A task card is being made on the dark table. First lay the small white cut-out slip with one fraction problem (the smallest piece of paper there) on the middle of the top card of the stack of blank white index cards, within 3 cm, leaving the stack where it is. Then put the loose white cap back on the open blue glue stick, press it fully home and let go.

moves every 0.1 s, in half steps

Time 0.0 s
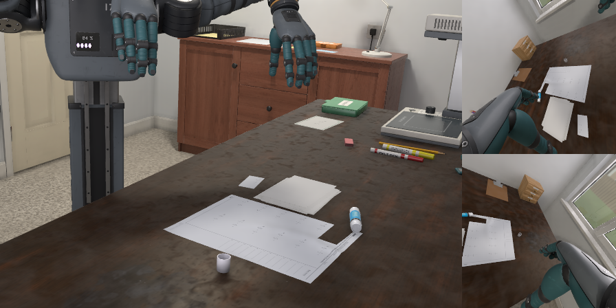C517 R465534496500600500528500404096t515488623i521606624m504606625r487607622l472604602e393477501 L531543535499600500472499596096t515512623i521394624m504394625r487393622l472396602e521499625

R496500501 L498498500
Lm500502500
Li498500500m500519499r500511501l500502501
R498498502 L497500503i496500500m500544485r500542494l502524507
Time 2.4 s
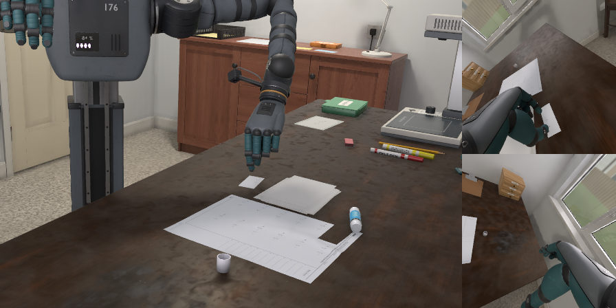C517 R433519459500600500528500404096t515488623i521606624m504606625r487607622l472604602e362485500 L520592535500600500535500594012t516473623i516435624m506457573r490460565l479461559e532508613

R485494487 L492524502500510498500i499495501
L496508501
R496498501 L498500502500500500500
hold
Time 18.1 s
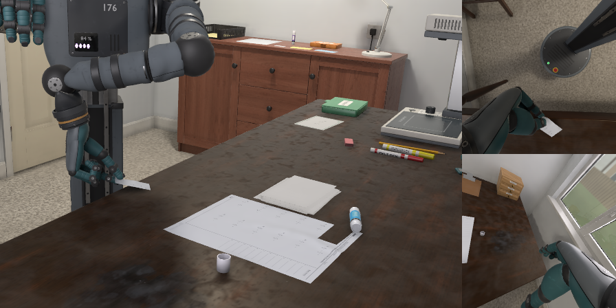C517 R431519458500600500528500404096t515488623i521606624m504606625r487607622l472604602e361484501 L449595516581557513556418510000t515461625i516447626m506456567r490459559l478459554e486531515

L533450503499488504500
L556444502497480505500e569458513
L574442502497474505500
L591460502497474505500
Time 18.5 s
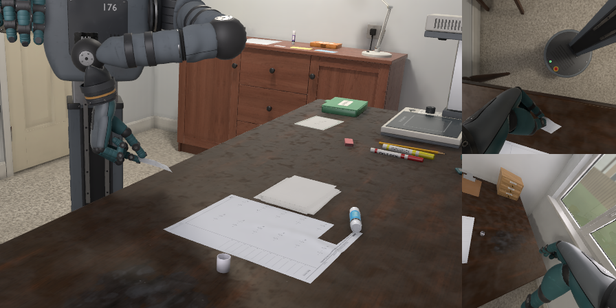C517 R431518458500600500528500404096t515488623i521606624m504606625r487607622l472604602e361484501 L462583517575561525558421521000t515461625i516447626m506456567r490459559l478459554e501523519

L603484502497476505500
L607496503497476505500
L608498505498476502500
L608498505498476502500
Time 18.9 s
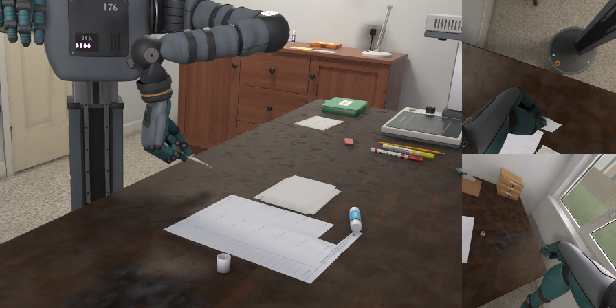C517 R431519458500600500528500404096t515488623i521606624m504606625r487607622l472604602e361484501 L485582518567564537555423533000t515461625i516448626m506456567r490459559l478459554e522521534

L607498503497476505500
L607498503497478505500
L607500503497478503500
L607500503497476503500e535490574
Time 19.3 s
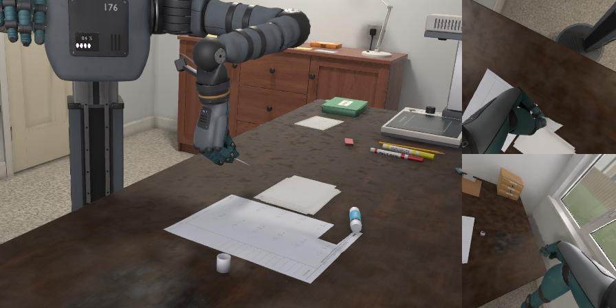C517 R431518458500600500528500404096t515488623i521606624m504606625r487607622l472604602e361484501 L506582518558567545552426543000t515461625i516448626m506456567r490459559l478459554e535520553

L607498503497476505500
L605498503497478505500
L599500504497480503500
L585502504497482503500
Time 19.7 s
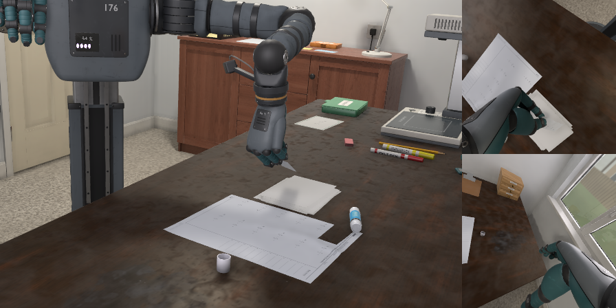C517 R432518458500600500528500404096t515488623i521606624m504606625r487607622l472604602e361484501 L532583519546571554545429554000t515461625i516448626m506456567r490459559l478459554e540519566

L564506500497484503500
L536516494498490500500
L512526491
L498530490
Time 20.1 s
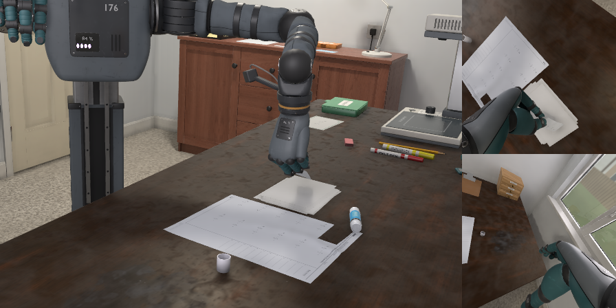C517 R432518458500600500528500404096t515488623i521606624m504606625r487607622l472604602e361484501 L539586518541572556543431558000t515461625i516448626m506456567r490459559l478459554e540520567

L490532490500500500500
L490530490
L490528492
L493516495
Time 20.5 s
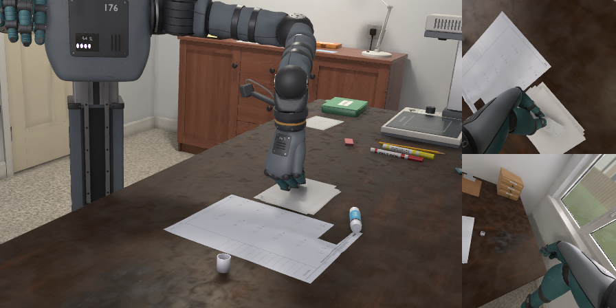C517 R432518458500600500528500404096t515488623i521606624m504606625r487607622l472604602e361484501 L537594516541572556543430558000t515461625i516448626m506456567r490459559l478459554e539523563

hold
hold
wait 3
L496496501
hold
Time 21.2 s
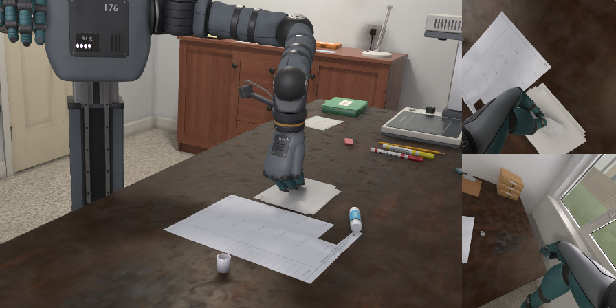C517 R432518458500600500528500404096t515488623i521606624m504606625r487607622l472604602e361484501 L537594516541572556543431558000t515461625i516448626m506456567r490459559l478459554e539523563

hold
hold
hold
hold
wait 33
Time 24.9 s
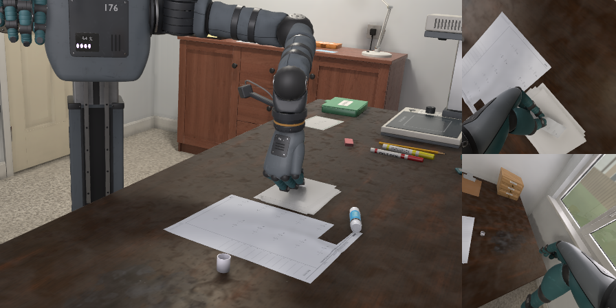C517 R432518458500600500528500404096t515488623i521606624m504606625r487607622l472604602e361484501 L537594516541572556543431558000t515461625i516448626m506456567r490459559l478459554e539523563

hold
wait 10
L498498502495500503500t500493498i501505499
L498496502488500509500t500503499i500495500m500501503r500500502l501501502
L499494504480500513500t500514499i499484500m500500506r500502504l501502503
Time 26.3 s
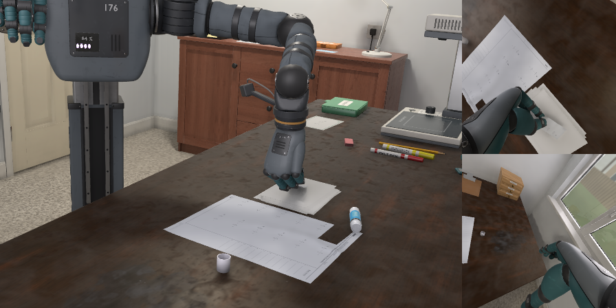C517 R432518458500600500528500404096t515488623i521606624m504606625r487607622l472604602e361484501 L537593515539576553545435561000t515462626i517448626m506456567r490459560l478460554e539522566

L501494506477500515500t500516499i498479501m500500507r500501506l500501502
L501494506476500520500i498480499m500500505l500500502
L501494506474500520500i499492499m500500502r500500502l500500502
L501494506472500521500i500499499r500500501
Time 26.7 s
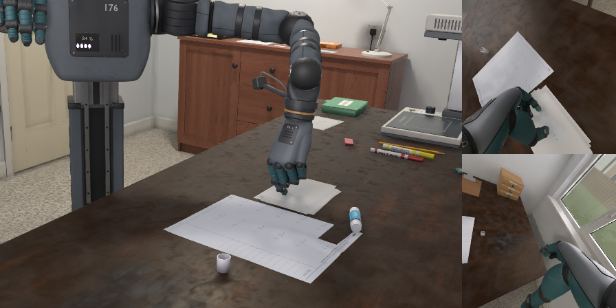C517 R432518458500600500528500404096t515488623i521606624m504606625r487607622l472604602e361484501 L537593516527589537553454572021t515477625i515427626m506456574r490460565l479461557e541522577

L501494506472500521500l500500502
L501496506474500520500
L501494504473498518500i500501500
L498486500476488513500
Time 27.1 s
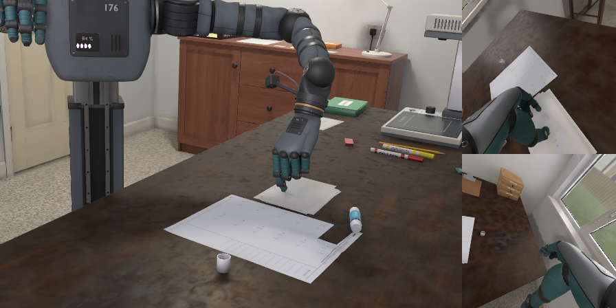C517 R432518458500600500528500404096t515488623i521606624m504606625r487607622l472604602e361484501 L537592516514597520557476578021t515478625i515428626m506456574r490460566l478461559e541521587

L496478499482480510500
L493474495486474509500
L493474495487472507500
L495476495489474505500
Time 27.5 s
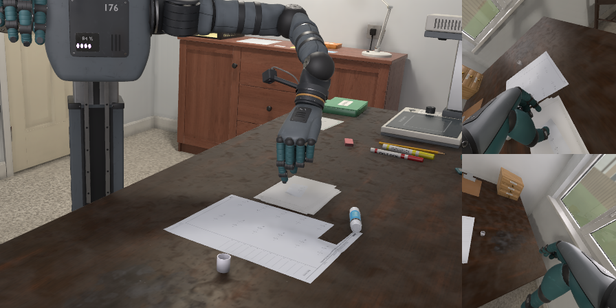C517 R432518458500600500528500404096t515488623i521606624m504606625r487607622l472604602e361484501 L536587514504600506542492590021t515478625i515429626m506456574r490460566l478461559e540519595

L495480495489476505500
L495484497491482504500
L496488499495488503500
hold
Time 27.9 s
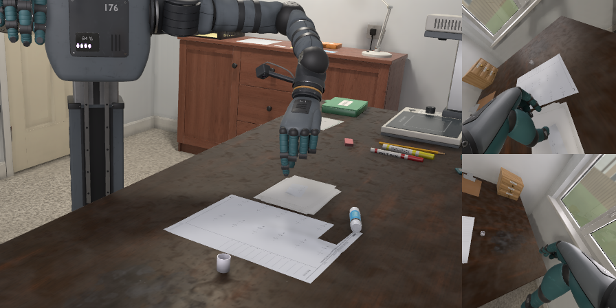C517 R432518458500600500528500404096t515488623i521606624m504606625r487607622l472604602e361484501 L536584513501600500529500596021t515478625i515429626m506456574r490460566l478461559e539518599

L496498501500498500500
hold
hold
hold
Lt500503501i500495501m500500504
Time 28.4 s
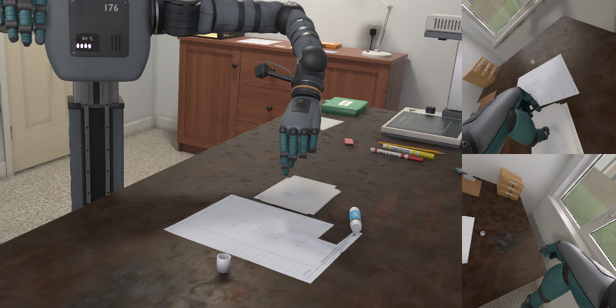C517 R432518458500600500528500404096t515488623i521606624m504606625r487607622l472604602e361484501 L535584513500600500528500596021t515478625i515429626m506456574r490460566l478461559e539518599

Lt500514502i501486502m499497521
Lt500525501i503477501m498475543
Lt500529498i507473498m499451546
Lt500521496i504481497m499443528
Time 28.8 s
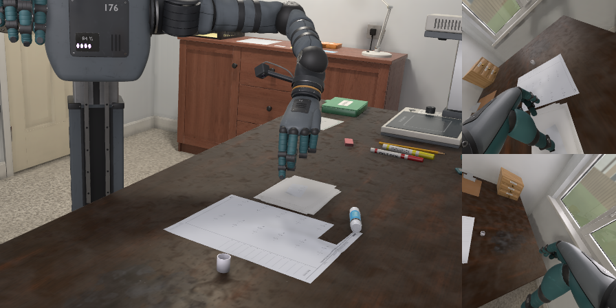C517 R432518458500600500528500404096t515488623i521606624m504606625r487607622l472604602e361484501 L535584513500600500528500596066t515501626i518405627m504435617r490460566l478461559e539518599

Lt500511497i505489497m502463508
Li503496499m502480500
hold
hold
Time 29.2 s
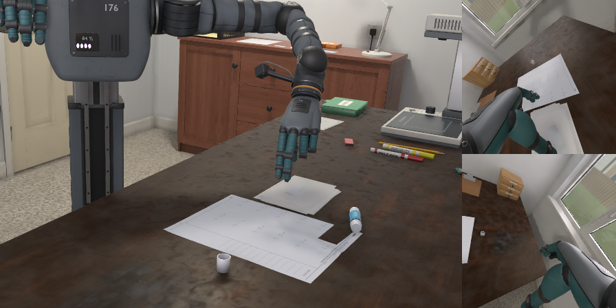C517 R432518458500600500528500404096t515488623i521606624m504606625r487607622l472604602e361484501 L535584513500600500528500596096t515512623i523396625m506395626r490460566l478461559e539518599

hold
L502500498500492500500t500493502i500503501m500503500
L506500492500484498500t500487502i500509501m500508500
L510498488502478498500t500485501i500512501m500511500
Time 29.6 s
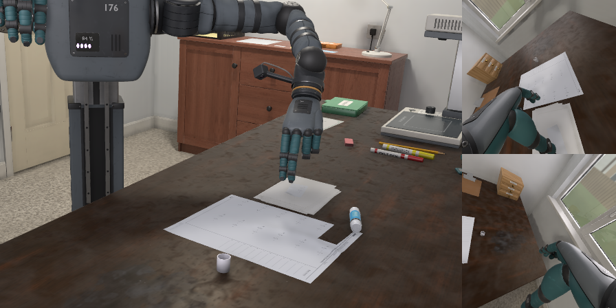C517 R432518458500600500528500404096t515488623i521606624m504606625r487607622l472604602e361484501 L537584512501600501520499598088t515503625i523402626m506399626r490460566l478461559e539518598

L513498483502472498500t500489500i500511500m500511500
L515500482501468496500t500492499i500510499m500511499
L514500480501466496500t500490500i500510500m500512500
L516500480501466496500t500486500i500511500m500512500
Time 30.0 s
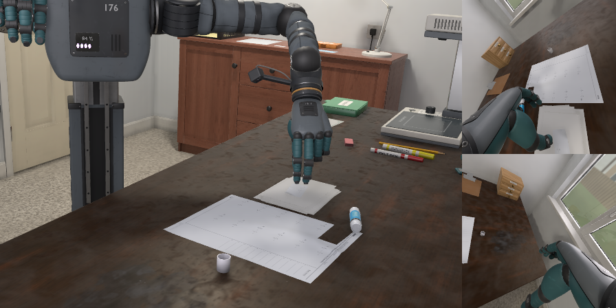C517 R432518458500600500528500404096t515488623i521606624m504606625r487607622l472604602e361484501 L540584507503600503496498600061t515490625i523415625m506414625r490460566l478461559e539518595

L516498480501464496500t500488500i500512500m500512500
L516498480501464496500t500491500i500511500m500512500
L516498480503464495500t500496499i500503499m500503499
L516500480503464495500t500501500i500501500m500501500
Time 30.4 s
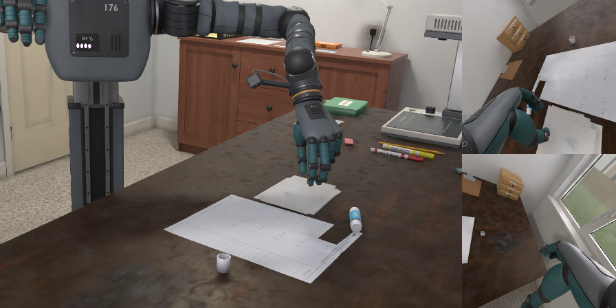C517 R432518458500600500528500404096t515488623i521606624m504606625r487607622l472604602e361484501 L545584503505600506469496595040t515480624i523425625m506424625r490460566l478461559e540520590

L516500480501466494500t500502500i500501500m500501500e506504462
L516500480501466496500t501491498i500507499m500507499r500500499l501500499e503500460
L518498480501464496500t500499500i500501500m500501500r500500501l501500500
L516500480501466496500t500495500i500502500m500502500r499500500
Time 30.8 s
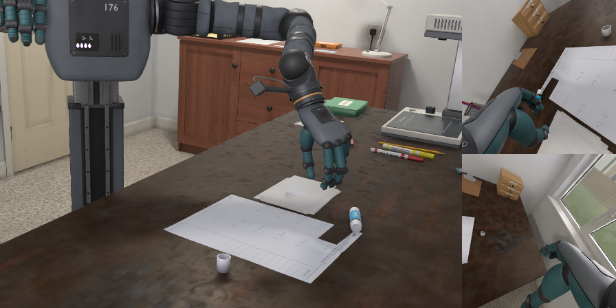C517 R432518458500600500528500404096t515488623i521606624m504606625r487607622l472604602e361484501 L549585498507599509444497583034t515477624i523428625m506427625r490460566l479461559e541521582

L516500480501466496500t500489498i500505499m500505499r500499498l500500499
L516500482501466496500t500497500i500501500m500502500r500499500l500500501
L515500482503466495500t500504501i500498501m500499501r500500501
L514500480503466495500i500496501m500497501
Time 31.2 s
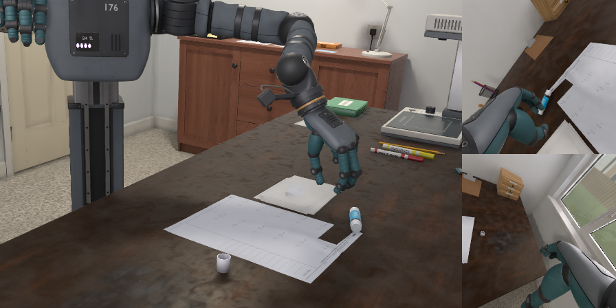C517 R432518458500600500528500404096t515488623i521606624m504606625r487607622l472604602e361484501 L553585494507599512424497565031t515475624i523429625m506429625r490460566l479461560e540522572

L516498478501464496500
L518498480501464496500t500502500
L516500480501466496500
L516502482503468495500
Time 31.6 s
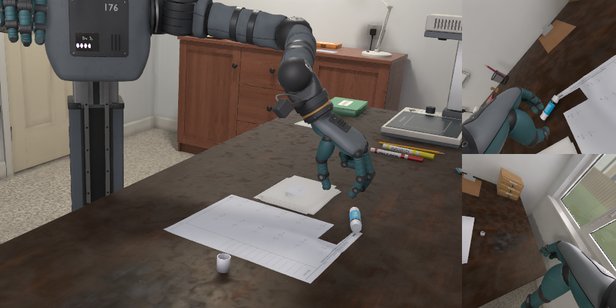C517 R432518458500600500528500404096t515488623i521606624m504606625r487607622l472604602e361484501 L557585489506599515410499543036t515478624i523428625m506428625r490460566l479461560e538524561

L516504482503468495500
L519512477501470496500
L521518477501474496500
L518518480501480496500
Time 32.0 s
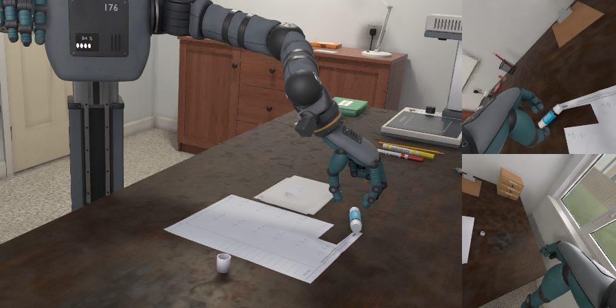C517 R432518458500600500528500404096t515488623i521606624m504606625r487607622l472604602e361484501 L562589484505598518402501522036t515478624i523428625m506428625r490460566l479461560e533527549

L513514485499486496500
L505508493500492498500
hold
hold
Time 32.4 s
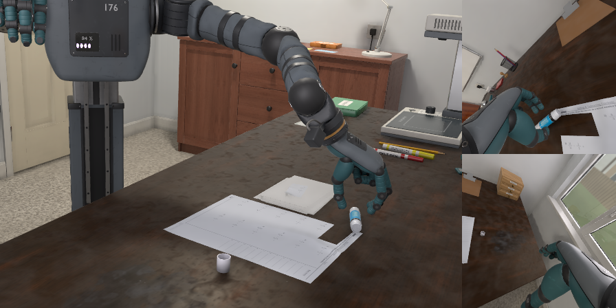C517 R432518458500600500528500404096t515488623i521606624m504606625r487607622l472604602e361484501 L564590482505598519401502517036t515478624i523428625m506428625r490460566l479461560e529528544

L498498502
L498500502
L498508502
L498514502
L498518502
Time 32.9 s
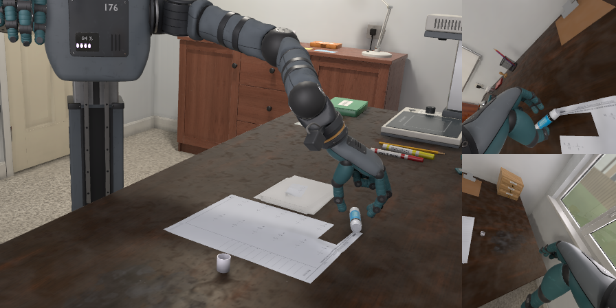C517 R432518458500600500528500404096t515488623i521606624m504606625r487607622l472604602e361484501 L564592482505598519401502517036t515478624i523428625m506428625r490460566l479461560e529529544

L498518502
L498518500
L498516500
L498508502
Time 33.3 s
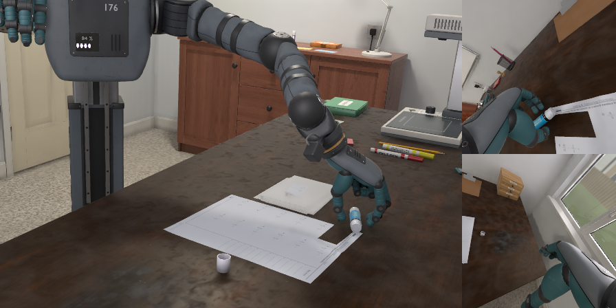C517 R432518458500600500528500404096t515488623i521606624m504606625r487607622l472604602e361484501 L564596482505598519401502517036t515478624i523428625m506428625r490460566l479461560e528531543

L498502502
hold
L497498503
hold
Lt500497500i500503500m500503500
Lt500491500i500508500m500508500
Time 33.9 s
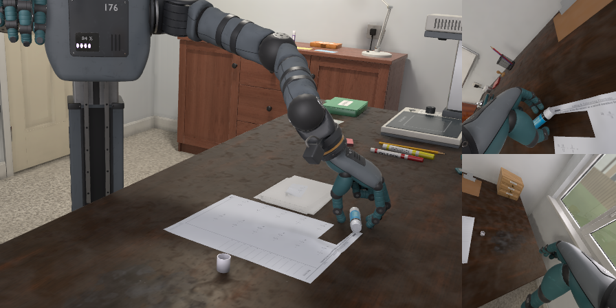C517 R432518458500600500528500404096t515488623i521606624m504606625r487607622l472604602e361484501 L564597482505598519401502517035t515478624i523428625m506428625r490460566l479461560e528532543

Lt500497500i500504500m500503500
Lt500491498i500504499m500503499r500500499l500500499
Lt500499500i500502500m500502500r500500499
Lt500497500i500504500m500504500r500500499
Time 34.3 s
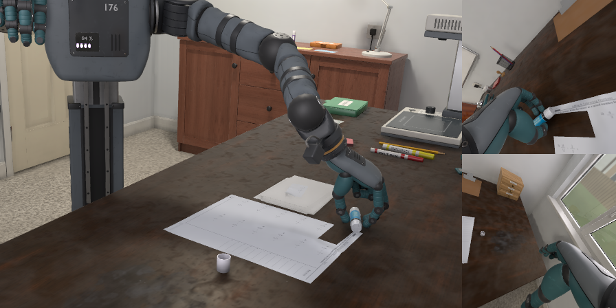C517 R432518458500600500528500404096t515488623i521606624m504606625r487607622l472604602e361484501 L564597482505598519401502517021t515470624i523434625m506434625r490460566l479461559e528532543

Lt500499501m500504501r500500501
Lt500497500i500504500m500504500r500500501l500500501
Lt501490497i499504498m500504498r500500499l500500499
Lt502480493i499509497m499508496r500500497l501500497
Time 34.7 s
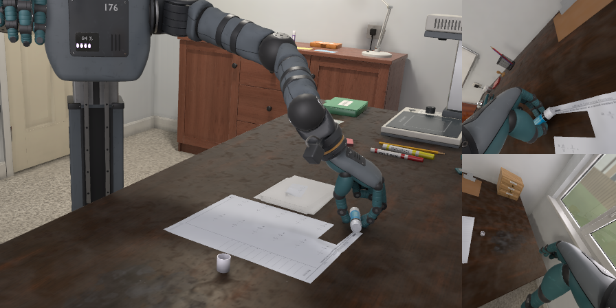C517 R432518458500600500528500404096t515488623i521606624m504606625r487607622l472604602e361484501 L564597482505598519401502517017t515469624i524438625m506437625r490460566l478461559e528532543

Lt502476491i498511496m499510495
Lt502477491i498512496m499511495r500500497
Lt502477491i498513496r500500497l501500498
Lt503476491i499514496m500512495l500500498
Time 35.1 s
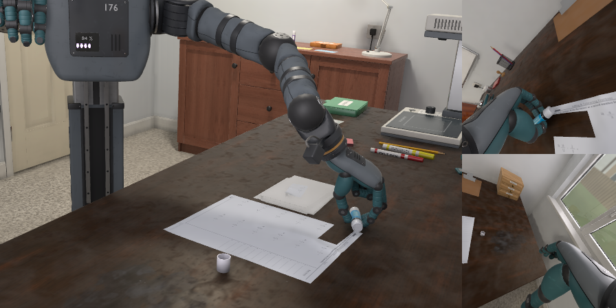C517 R432518458500600500528500404096t515488623i521606624m504606625r487607622l472604602e361484501 L564597482505598519401502517014t515467623i523437625m506438625r490460562l479461556e528532543

Lr500500497l500500498
L498494502r500500497l500500498
L496482501e499486496
L492466500496502501500t503475490r500499498l500499498
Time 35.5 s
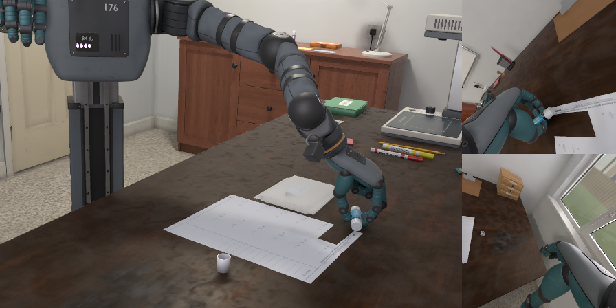C517 R432519458500600500528500404096t515488623i521606624m504606625r487607622l472604602e361484501 L564596482505598519401502517014t515467624i524438625m506438625r490460559l479461553e528530543

L482460494488506503500
L473460488481510506500
L463458480475514508500i497513495r500499498l500499499
L455456475472516510500
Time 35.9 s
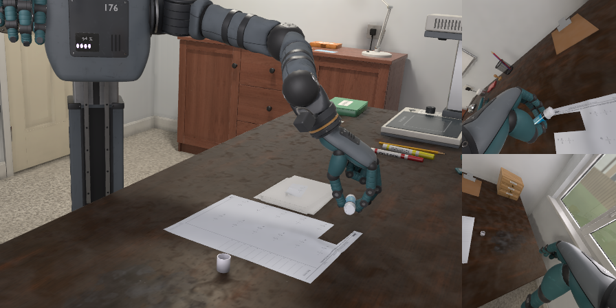C517 R432518458500600500528500404096t515488623i521606624m504606625r487607622l472604602e361484501 L559587478502600505403501524014t515467624i524438625m506438625r490459557l478459552e533526550

L453464474472516510500
L453476474470516511500r499498499l500499499
L453486474470516511500
L453490474469516509500
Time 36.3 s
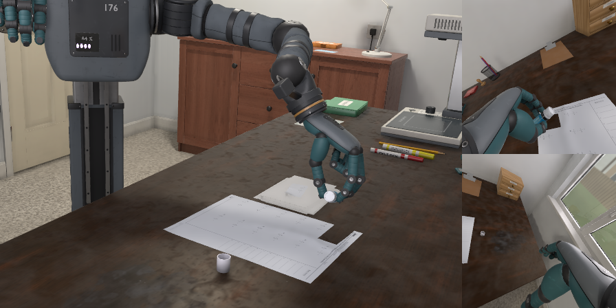C517 R432518458500600500528500404096t515488623i521606624m504606625r487607622l472604602e361484501 L548581471493598482407500536014t515467624i523438625m506438625r490457556l478458551e536526556

L451492472469516509500
L451492472470516511500
L451492472470516511500e502506508
L453494474471516508500
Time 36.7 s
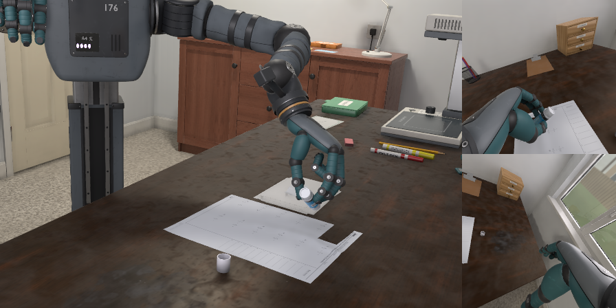C517 R432518458500600500528500404096t515488623i521606624m504606625r487607622l472604602e361484501 L537580463483591462412503547014t515467624i523438625m506438625r490457556l478458551e537528560

L453494472469516509500
L452494470470516511500
L452494470470518511500
L450494470470518511500
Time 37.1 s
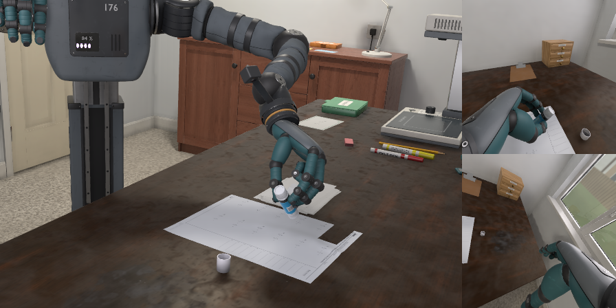C517 R432518458500600500528500404096t515488623i521606624m504606625r487607622l472604602e361484501 L527578456470578445418509556014t515467624i523438625m506438625r490457556l478458551e537532561

L453494472469516509500
L455494471469514509500
L452494470469516509500
L452494470469516509500
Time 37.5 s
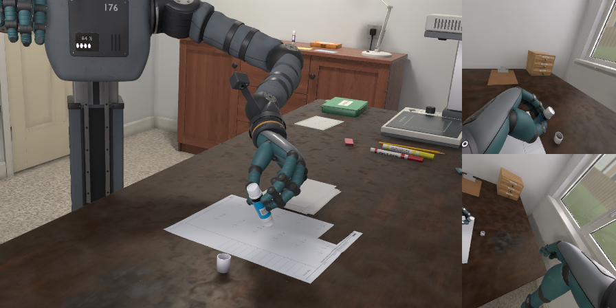C517 R432518458500600500528500404096t515488623i521606624m504606625r487607622l472604602e361484501 L516576448458561433425517563014t515467624i523438625m506438625r490457556l478458551e534540560

L455498471470516511500
L457504473472514510500
R498500502 L464514475475512508500
L469522480479510505500
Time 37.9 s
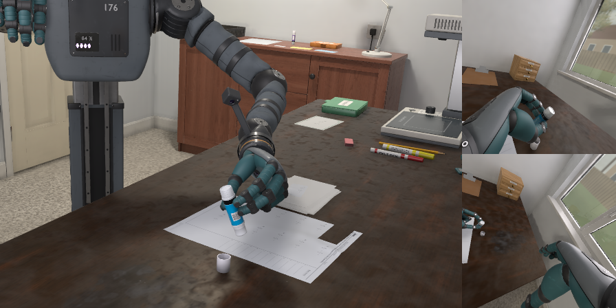C517 R432518458500600500528500404096t515488623i521606624m504606625r487607622l472604602e361484501 L507576442447544428430525567014t515467624i523438625m506438625r490457556l478458551e525555558

L476522485482508504500
L481518490487506505500
L489510496
hold
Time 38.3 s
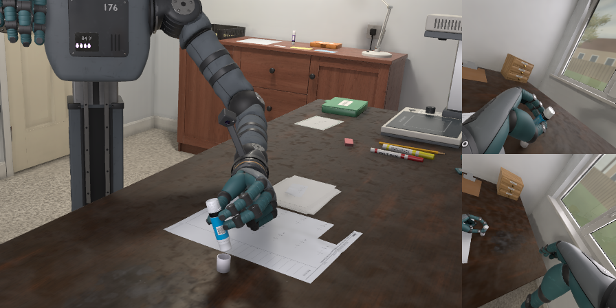C517 R431519458500600500528500404096t515488623i521606624m504606625r487607622l472604602e361484501 L502581438441534427433530568014t515467624i523438625m506438625r490457556l478458551e514565556

L500498502
hold
hold
L499506504
L500512508
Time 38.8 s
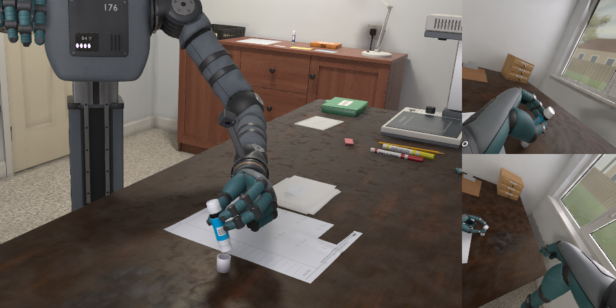C517 R432519458500600500528500404096t515488623i521606624m504606625r487607622l472604602e361484501 L502582439441534426433530568014t515467624i523438625m506438625r490457556l478458551e514566556

L499514506500500502500
L499510504
L497504503
L495500503
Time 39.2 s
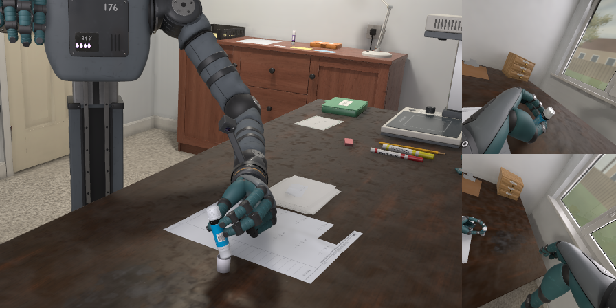C517 R431519458500600500528500404096t515488623i521606624m504606625r487607622l472604602e361484501 L502584439441534427432529568014t515467624i523438625m506438625r490457556l478458551e512567556

L497500503504500507500
L500500502506500517500
L504498501507500523500
L506500501508500525500
